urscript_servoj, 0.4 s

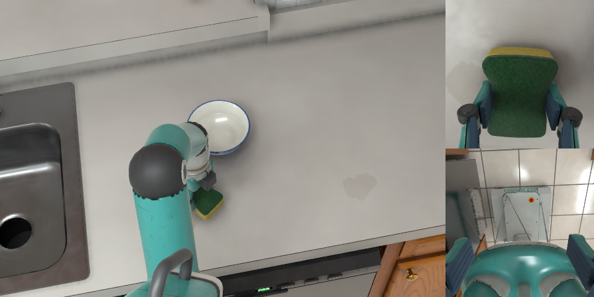R joints -38 29 79 -16 85 41, 438 2 1122, 0 0 -100, 0 -100 0, 96. L joints 76 2 123 -9 37 -120, 133 540 905, -1 0 -100, 77 64 -1, 52. Torso joints 530. Camera 122 -222 2311, 5 53 -85, 98 -18 -5
servoj([-0.6569, 0.5147, 1.3726, -0.2756, 1.4769, 0.7136]) # right
rq_move(0) # right
servoj([1.3208, 0.0335, 2.1404, -0.1511, 0.6378, -2.0871]) # left
rq_move(117) # left
set_torso([0.530])

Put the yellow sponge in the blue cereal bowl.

servoj([-0.6574, 0.5171, 1.3692, -0.2757, 1.4791, 0.7139]) # right
servoj([1.3010, 0.0552, 2.1065, -0.1533, 0.6461, -2.0677]) # left
rq_move(122) # left
